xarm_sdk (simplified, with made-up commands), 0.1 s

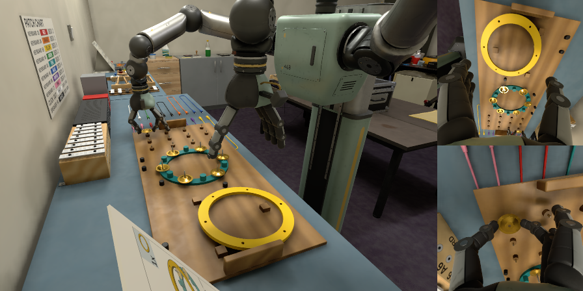R 617 -286 862, -3 1 -100, -99 14 3, 37, tips 0 -29 145, 23 78 145, 0 25 146, -23 81 144. L 510 280 1013, 0 0 -100, 100 0 0, 126, tips 0 76 145, 23 -74 147, 0 -74 147, -23 -74 147. Base. Camera 769 685 1239, -39 -81 -43, -90 44 0
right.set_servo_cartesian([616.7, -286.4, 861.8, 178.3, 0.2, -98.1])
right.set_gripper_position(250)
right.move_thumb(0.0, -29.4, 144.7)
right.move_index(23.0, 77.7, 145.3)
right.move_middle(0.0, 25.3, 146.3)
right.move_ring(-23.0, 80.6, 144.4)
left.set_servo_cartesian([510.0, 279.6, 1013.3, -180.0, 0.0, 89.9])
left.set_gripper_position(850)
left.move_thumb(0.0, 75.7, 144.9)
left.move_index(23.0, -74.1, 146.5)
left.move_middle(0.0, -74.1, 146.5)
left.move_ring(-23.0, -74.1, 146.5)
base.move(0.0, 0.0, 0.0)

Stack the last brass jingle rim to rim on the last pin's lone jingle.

right.set_servo_cartesian([616.9, -286.4, 877.0, 178.3, 0.2, -98.1])
right.set_gripper_position(149)
right.move_thumb(0.0, -22.0, 143.0)
right.move_index(23.0, 77.6, 145.4)
right.move_middle(0.0, 15.4, 143.9)
right.move_ring(-23.0, 80.2, 144.6)
left.set_servo_cartesian([509.9, 279.8, 1013.2, -179.9, 0.1, 89.9])
